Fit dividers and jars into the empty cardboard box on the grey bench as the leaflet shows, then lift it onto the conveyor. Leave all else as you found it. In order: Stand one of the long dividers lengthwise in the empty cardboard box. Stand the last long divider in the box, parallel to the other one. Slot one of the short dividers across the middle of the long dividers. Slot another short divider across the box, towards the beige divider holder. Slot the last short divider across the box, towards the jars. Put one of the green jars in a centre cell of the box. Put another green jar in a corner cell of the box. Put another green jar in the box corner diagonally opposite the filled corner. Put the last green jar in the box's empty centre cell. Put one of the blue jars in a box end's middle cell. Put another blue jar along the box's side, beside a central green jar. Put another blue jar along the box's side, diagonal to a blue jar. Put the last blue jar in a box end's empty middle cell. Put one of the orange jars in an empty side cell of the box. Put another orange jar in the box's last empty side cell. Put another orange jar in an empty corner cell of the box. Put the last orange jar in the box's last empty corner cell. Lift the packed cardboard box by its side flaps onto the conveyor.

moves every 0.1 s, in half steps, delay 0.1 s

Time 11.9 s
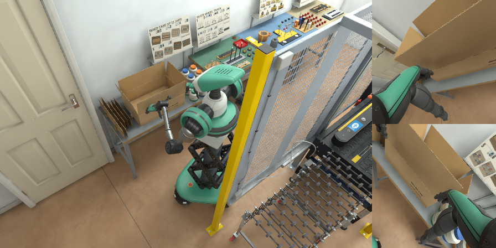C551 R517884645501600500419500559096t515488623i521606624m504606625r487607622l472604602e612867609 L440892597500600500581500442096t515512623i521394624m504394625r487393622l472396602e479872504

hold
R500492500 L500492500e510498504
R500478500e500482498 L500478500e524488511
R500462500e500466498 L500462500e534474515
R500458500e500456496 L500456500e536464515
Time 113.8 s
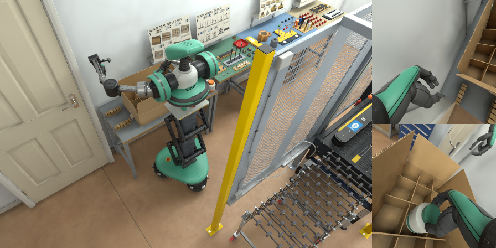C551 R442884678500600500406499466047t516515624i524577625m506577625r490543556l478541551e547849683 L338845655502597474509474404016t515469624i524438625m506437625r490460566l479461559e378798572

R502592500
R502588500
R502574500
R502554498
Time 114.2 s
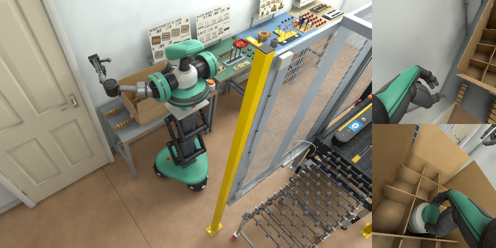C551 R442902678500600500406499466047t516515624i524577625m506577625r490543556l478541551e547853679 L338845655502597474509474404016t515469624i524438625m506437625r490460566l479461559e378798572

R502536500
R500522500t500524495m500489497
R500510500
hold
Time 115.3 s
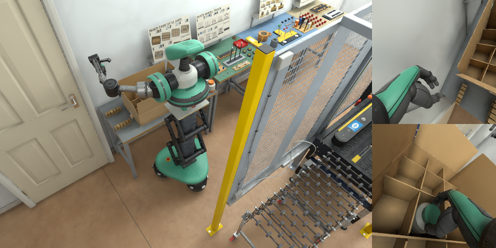C551 R442910678499600500406499466052t516513624i524579625m506579625r490543556l478541551e547854677 L338845655502597475509474404016t515469624i524438625m506437625r490460566l479461559e378798572

Rt500497500i500503500m500503500
Rt500496500i500504500m500504500r500499502l501498502
Rt500498500r500498506l501498505
Rr500499504l500499504
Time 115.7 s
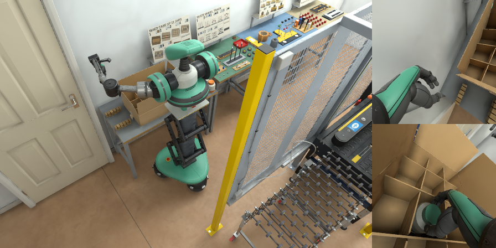C551 R442910678499600500406499466059t516509624i524583625m506583625r490541558l479540553e547854677 L338845655502597474509474404016t515469624i524438625m506437625r490460566l479461559e378798572

Ri500501500r500499507l500499503
R500484500l500500503
R502462500r500499505
R506432504t499500500l500501503
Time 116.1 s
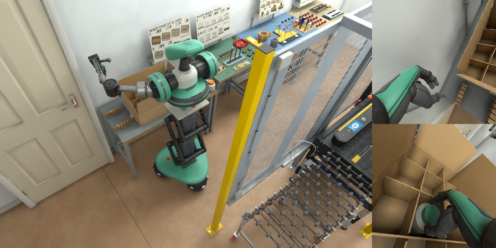C551 R442906678499600500406499466060t516509624i524584625m506584625r490540565l478539557e547853678 L338845655502597474509474404016t515469624i524438625m506437625r490460566l479461559e378798572

R514410510l500500502
R523394521
R537384531500498500500i500501500
R551384539504496500500t500497500i500503500m500503500
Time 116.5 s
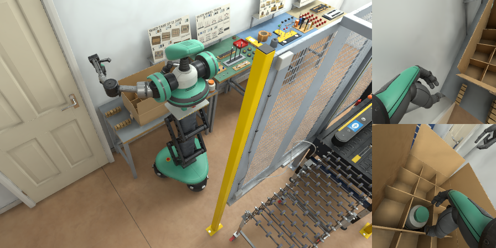C551 R447886682499600500406499466060t515509624i524584625m506584625r490540566l478539559e552847684 L338845655502597475509474404016t515469624i524438625m506437625r490460566l479461559e378798572

R563390548508494502500
R575402556512490504500
R584416564514488504500
R594434572516486506500
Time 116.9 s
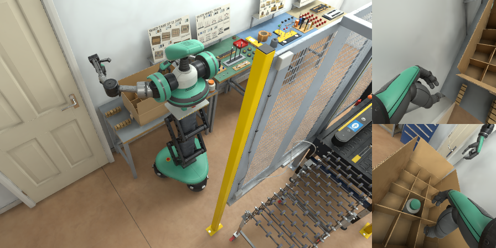C551 R462865693495599509408499460065t515507624i524586625m506587625r490540566l478539559e565837689 L338845655502597475509474404016t515469624i524438625m506437625r490460566l479461559e378798572

R600452577518486506500
R606472581518486508500
R608492585518486508500
R604520581518486508500
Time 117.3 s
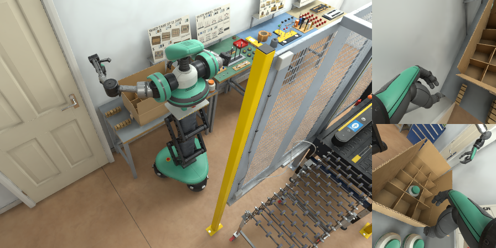C551 R483858710487597521413499451065t515507624i524587625m506587625r490540566l478539559e585822685 L338845655502597475509474404016t515469624i524438625m506437625r490460566l479461559e378798572

R592552574518486508500
R569586558514488506500
R543614539512490506500
R518628518508494504500
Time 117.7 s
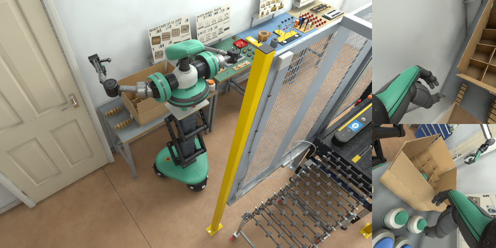C551 R497878723478593530418499443065t515506624i524587625m506587625r490540566l478539559e594817680 L338845655502597475509474404016t515469624i524438625m506437625r490460566l479461559e378798572

R504628506e480562489
R496608500
R496580498
R498546496
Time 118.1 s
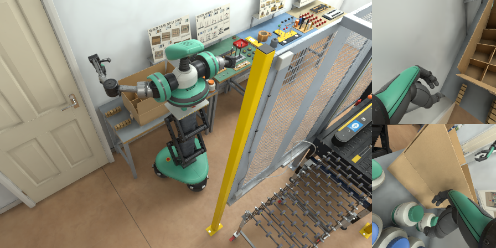C551 R497897723478593530418499442065t515506624i524587625m506587625r490540566l478539559e590829677 L338845655502597474509474404016t515469624i524438625m506437625r490460566l479461559e378798572

R498518498
hold
R500500500
hold
R500510500
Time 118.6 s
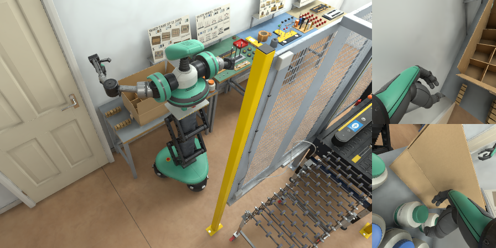C551 R497899723478593530418500443065t515506624i524587625m506587625r490540566l478539559e589830677 L338845655502597475509474404016t515469624i524438625m506437625r490460566l479461559e378798572

R498524502
R496538500
R496542500t500501500i500499500m500499500
R498540500502498500500
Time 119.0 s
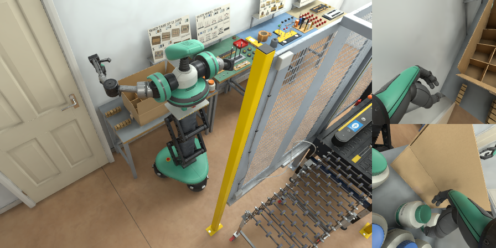C551 R496905723478593530418499443065t515506624i524587625m506587625r490540566l478539559e586835676 L338845655502597475509474404016t515469624i524438625m506437625r490460566l479461559e378798572

R498532500t501508500i500496500m500496500r500500499l501500500
R500520500t500503500i500497500m500497500r500501500
R500508500t500506500i500497500m500497500
Rt500514499i499492500m500492499r500500498l500500498
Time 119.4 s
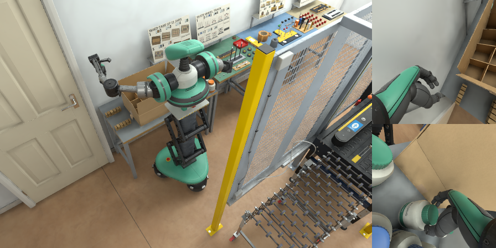C551 R496911724478593531419500442057t515511624i524583625m506583625r490541566l479539559e585837676 L338845655502597474509474404016t515469624i524438625m506437625r490460566l479461559e378798572

Rt500499500i500499500m500499500r500499500l500500501
Rt500498500i500496500m500499500l500500501
Rt500505500m500497500r500500501l500500501
Rt501516498i499493499m500492498r500501498l500500498
Rt502524496i499489499m500489498r500500497
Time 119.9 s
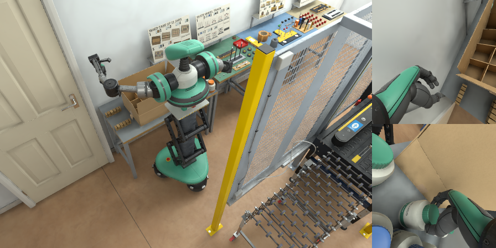C551 R496911723478593531419500442051t515514625i524579626m506580625r490540566l479539559e585837676 L338845655502597474509474404016t515469624i524438625m506437625r490460566l479461559e378798572

R500490500t502523495i499489498m500489497r500500497l501500497
R500474500t501524495i499487498m500488497r500500497
R498454500r500500497l501501498
R496440498r500500497l500500498
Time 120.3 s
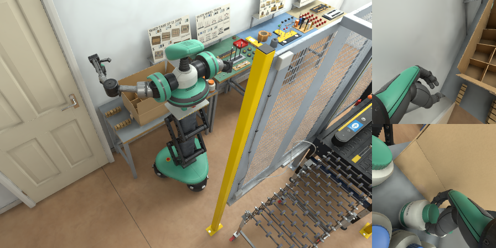C551 R496906724478593531419500442048t515516624i524579625m507579625r490540562l479540556e586835676 L338845655502597474509474404016t515469624i524438625m506437625r490460566l479461559e378798572

R498440498r500500497l500500498
R498450498
R498468500r500501497l500501498
hold
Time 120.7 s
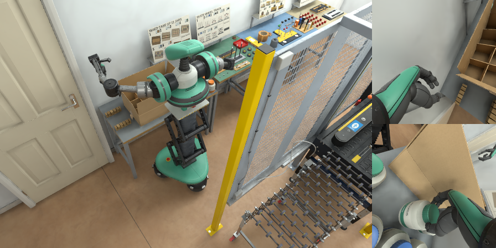C551 R495896723478593531419500442048t515516624i524579625m507579625r491540559l479540553e589830677 L338845655502597474509474404016t515469624i524438625m506437625r490460566l479461559e378798572

R500496500
Rt502523495r499501499l500501498
hold
R500480498
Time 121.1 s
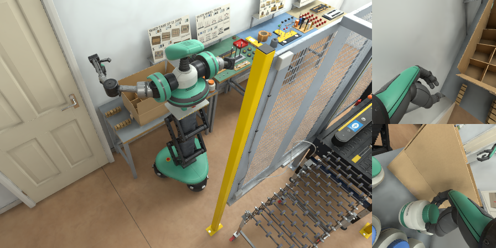C551 R495896723478593531419500442048t515516624i524579625m507579625r490541557l478541551e589830677 L338845655502597474509474404016t515469624i524438625m506437625r490460566l479461559e378798572

R498452498r500502499
R498414502
R498382504500502500500e518440516
R496362506498504500500e518432516
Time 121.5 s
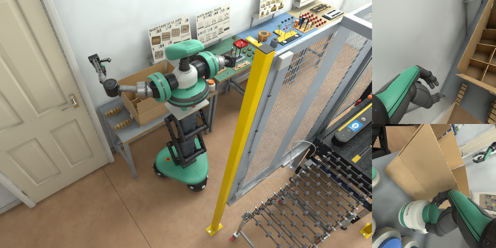C551 R495880724478592531418500442048t515516624i524579625m507579625r490543556l478541551e592822679 L338845655502597474509474404016t515469624i524438625m506437625r490460566l479461559e378798572

R494358506498506500500
R490354506500512500500
R482356502500522500500
R460366493500534500500
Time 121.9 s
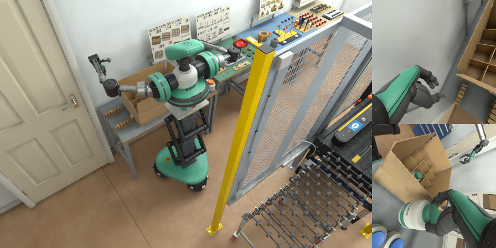C551 R493850725481592533413501450048t515516624i524579625m507579625r490543556l478541551e593811682 L338845655502597474509474404016t515469624i524438625m506437625r490460566l479461559e378798572

R434380480498542500500
R405416468498548500500
R379460455500554500500
R373512453502554502500
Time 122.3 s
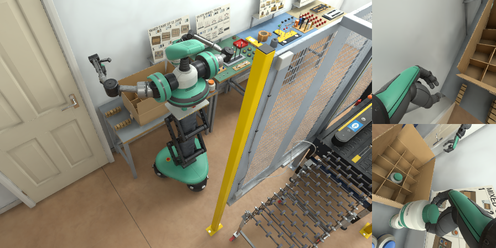C551 R476833719494593536402501482048t515516624i524579625m507579625r490543556l478541551e577820692 L338845655502597474509474404016t515469624i524438625m506437625r490460566l479461559e378798572

R381556457502548502500
R405594470502540502500
R430620482502532502500
R454636495500520502500
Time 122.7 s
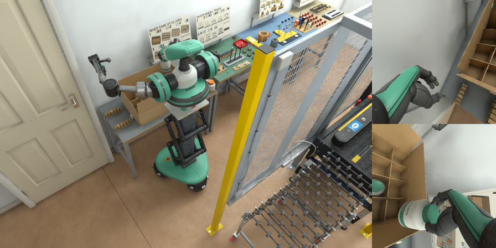C551 R456849713505593537401500512048t515516624i524579625m507579625r490543556l478541551e557832694 L338845655502597474509474404016t515469624i524438625m506437625r490460566l479461559e378798572

R468640501500510500500
R480622503
R488594502
R496558500
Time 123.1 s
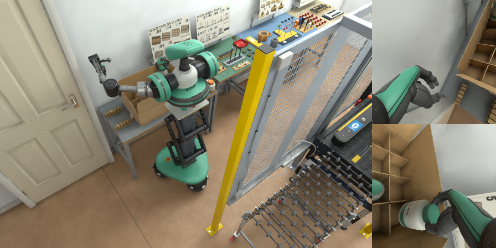C551 R450873714507593537402500517048t515516624i524579625m507579625r490543556l478541551e554841689 L338845655502597474509474404016t515469624i524438625m506437625r490460566l479461559e378798572

R502528500
hold
R502502498
hold
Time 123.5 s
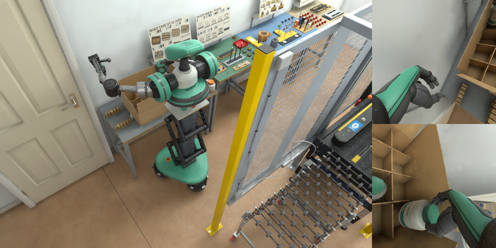C551 R450877714507593537401500517048t515516624i524579625m507579625r490543556l478541551e555842688 L338845655502597475509474404016t515469624i524438625m506437625r490460566l479461559e378798572

R500512500
R502532502
R504558502498500500500
R502578500e504514486
